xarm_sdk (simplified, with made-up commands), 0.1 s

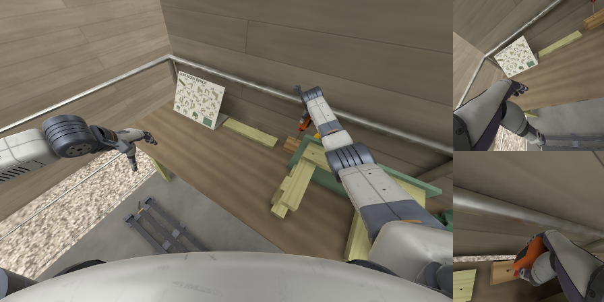R 753 -428 240, 9 4 -99, 43 -90 0, 36, tips 15 22 124, 23 72 125, 6 73 126, -10 43 56, -22 42 51. L 450 291 354, 0 0 -100, -97 25 0, 96, tips 15 12 123, 21 -106 124, 4 -107 125, -13 -107 121, -28 -104 102. Base. Head 0 52. Camera 126 -1 786, 62 0 -79, 0 -100 0
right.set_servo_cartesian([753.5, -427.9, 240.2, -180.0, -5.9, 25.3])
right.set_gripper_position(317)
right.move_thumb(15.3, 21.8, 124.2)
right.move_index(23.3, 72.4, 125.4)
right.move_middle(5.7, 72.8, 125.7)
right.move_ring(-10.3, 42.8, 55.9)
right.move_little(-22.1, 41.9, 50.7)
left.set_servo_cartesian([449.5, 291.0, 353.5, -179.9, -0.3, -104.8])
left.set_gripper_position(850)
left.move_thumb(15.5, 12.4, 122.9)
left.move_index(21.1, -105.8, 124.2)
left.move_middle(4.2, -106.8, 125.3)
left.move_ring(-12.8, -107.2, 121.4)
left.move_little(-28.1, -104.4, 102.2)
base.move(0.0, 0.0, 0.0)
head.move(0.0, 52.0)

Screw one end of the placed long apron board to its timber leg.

right.set_servo_cartesian([753.4, -427.5, 241.1, -179.9, -6.0, 25.3])
right.set_gripper_position(185)
right.move_thumb(17.8, 49.8, 115.7)
right.move_index(21.9, 57.4, 121.9)
right.move_middle(5.7, 56.3, 120.2)
right.move_ring(-10.4, 43.4, 55.9)
right.move_little(-21.4, 41.2, 50.9)
left.set_servo_cartesian([449.2, 291.3, 353.8, -179.8, -0.3, -104.8])
left.set_gripper_position(845)
left.move_thumb(15.0, 13.0, 122.2)
left.move_index(21.0, -105.9, 124.1)
left.move_middle(4.1, -107.1, 125.0)
left.move_little(-28.0, -104.7, 101.9)
head.move(-0.2, 52.0)
